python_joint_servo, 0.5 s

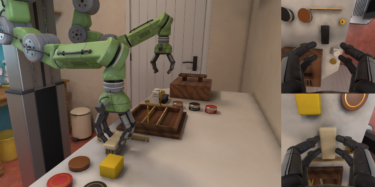R joints 8 -20 79 36 141 116 -50, 488 -258 44, 0 0 -100, -100 -6 0, 36, tips 19 -26 146, 18 26 146, -18 26 146, -18 -26 146. L joints 14 -16 80 53 70 -159 59, 479 300 174, 0 0 -100, -100 -6 0, 55, tips 18 36 147, 18 -36 146, -18 -36 146, -18 35 147. Torso joints 838. Base. Camera 763 -740 333, -36 90 -26, 93 37 0
right.servo_j([0.147, -0.353, 1.371, 0.629, 2.468, 2.021, -0.876])
right.gripper.move(0.036)
right.move_thumb(0.019, -0.026, 0.146)
right.move_index(0.018, 0.026, 0.146)
right.move_middle(-0.018, 0.026, 0.146)
right.move_ring(-0.018, -0.026, 0.146)
left.servo_j([0.252, -0.275, 1.389, 0.925, 1.215, -2.775, 1.022])
left.gripper.move(0.055)
left.move_thumb(0.018, 0.036, 0.147)
left.move_index(0.018, -0.036, 0.146)
left.move_middle(-0.018, -0.036, 0.146)
left.move_ring(-0.018, 0.035, 0.147)
torso.move(0.838)
base.move(0.000, 0.000, 0.000)

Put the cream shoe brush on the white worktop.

right.servo_j([0.147, -0.344, 1.352, 0.628, 2.477, 2.004, -0.867])
right.gripper.move(0.021)
right.move_thumb(0.019, -0.019, 0.145)
right.move_index(0.018, 0.015, 0.144)
right.move_middle(-0.018, 0.015, 0.144)
right.move_ring(-0.018, -0.016, 0.144)
left.gripper.move(0.056)
left.move_middle(-0.018, -0.035, 0.146)
left.move_ring(-0.018, 0.036, 0.147)
